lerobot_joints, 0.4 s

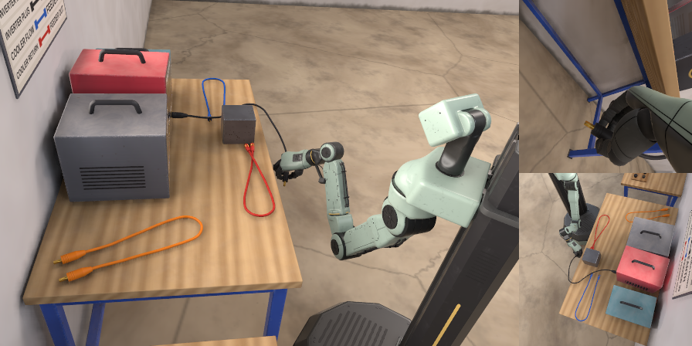R joints 41 26 117 30 -99 -60, 586 -304 639, 29 -36 -89, 88 46 10, 16, tips 19 40 147, 30 76 149, 8 75 149, -14 51 68. Torso joints 225. Base. Camera 38 995 1725, 36 -70 -61, -85 -52 8
{"j1.pos": 40.9, "j2.pos": 25.7, "j3.pos": 117.1, "j4.pos": 29.9, "j5.pos": -99.4, "j6.pos": -59.6, "grip.pos": 14, "thumb_x.pos": 19.3, "thumb_y.pos": 40.5, "thumb_z.pos": 147.0, "index_x.pos": 29.8, "index_y.pos": 75.9, "index_z.pos": 149.2, "middle_x.pos": 7.8, "middle_y.pos": 75.3, "middle_z.pos": 148.7, "ring_x.pos": -13.5, "ring_y.pos": 51.4, "ring_z.pos": 67.6, "t1.pos": 225.3, "forward.pos": 0.0, "left.pos": 0.0, "turn_left.pos": 0.0}

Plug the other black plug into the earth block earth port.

{"j1.pos": 40.9, "j2.pos": 25.2, "j3.pos": 117.0, "j4.pos": 29.9, "j5.pos": -98.7, "j6.pos": -59.9, "grip.pos": 1, "thumb_x.pos": 21.1, "thumb_y.pos": 61.3, "thumb_z.pos": 139.2, "index_x.pos": 28.4, "index_y.pos": 64.1, "index_z.pos": 145.3, "middle_x.pos": 7.1, "middle_y.pos": 64.1, "middle_z.pos": 144.5, "ring_x.pos": -13.5, "ring_y.pos": 51.5, "ring_z.pos": 67.5, "t1.pos": 266.9, "forward.pos": 0.0, "left.pos": 0.0, "turn_left.pos": 0.0}
